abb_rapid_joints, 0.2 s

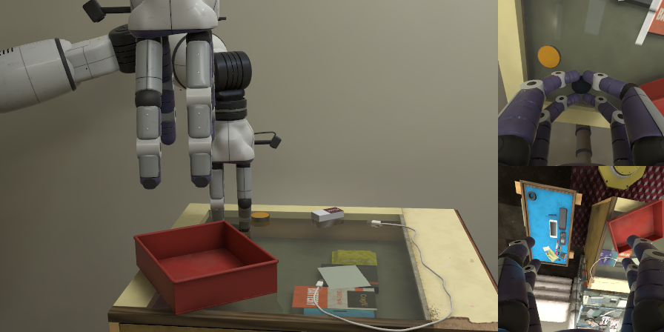R joints 0 120 23 103 -55 102 126, 486 -639 316, 0 0 -100, 22 97 0, 202, tips 30 -117 235, 29 116 235, -29 116 235, -29 -116 235. L joints 104 1 -98 79 -75 85 -27, 668 -119 21, 0 -1 -100, -22 -97 1, 5, tips 29 16 231, 29 -15 231, -29 -14 231, -29 16 231. Torso joints 530. Camera 359 -1483 505, 24 94 -25, 97 -26 -2
T_ROB_R: MoveAbsJ [-0.1,119.6,23.0,103.2,-55.2,102.2,126.2], vmax, fine, tool0;
T_ROB_R: g_MoveTo 201.7;
T_ROB_R: Set_thumb [29.5,-116.7,234.6];
T_ROB_R: Set_index [29.5,116.5,234.7];
T_ROB_R: Set_middle [-29.5,116.5,234.7];
T_ROB_R: Set_ring [-29.5,-116.5,234.7];
T_ROB_L: MoveAbsJ [104.2,1.2,-98.3,78.5,-74.6,84.8,-27.3], vmax, fine, tool0;
T_ROB_L: g_MoveTo 5.2;
T_ROB_L: Set_thumb [29.4,15.5,231.4];
T_ROB_L: Set_index [29.5,-15.2,230.6];
T_ROB_L: Set_middle [-29.5,-14.2,230.7];
T_ROB_L: Set_ring [-29.5,16.0,231.1];
Set_torso [530.5];

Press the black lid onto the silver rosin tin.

T_ROB_R: Set_thumb [29.5,-116.6,234.7];
T_ROB_R: Set_index [29.5,116.3,234.7];
T_ROB_R: Set_middle [-29.5,116.3,234.7];
T_ROB_R: Set_ring [-29.5,-116.3,234.7];
T_ROB_L: MoveAbsJ [104.2,1.1,-98.5,78.3,-74.6,85.0,-27.4], vmax, fine, tool0;
T_ROB_L: g_MoveTo 0.0;
T_ROB_L: Set_thumb [29.4,12.5,231.4];
T_ROB_L: Set_index [29.5,-10.4,229.5];
T_ROB_L: Set_middle [-29.5,-9.2,229.7];
T_ROB_L: Set_ring [-29.5,10.0,229.9];
